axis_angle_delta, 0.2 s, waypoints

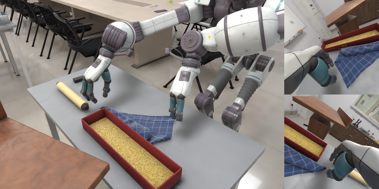R 938 -130 853, 0 0 -100, 100 0 0, 34, tips 22 31 153, 30 85 154, 6 86 155. L 779 167 859, -1 0 -100, -87 -49 1, 33, tips 22 -32 153, 30 -85 154, 6 -86 154. Base. Camera 1302 580 1363, -54 -64 -55, -76 65 -2

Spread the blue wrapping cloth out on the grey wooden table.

right position: -0.4 1.8 -0.9; rotation: 0.01 1.00 0.05 0.1; thumb: 0.0 0.0 0.0; index: 0.0 -0.1 0.0; middle: 0.0 0.0 0.0
left position: 0.7 -2.2 -1.5; rotation: 0.05 -0.07 1.00 4.0; gripper: 3.8; thumb: -0.1 0.4 0.1; index: 0.0 -0.2 0.0; middle: -0.1 -0.2 0.0
base: 0.0 0.0 0.0
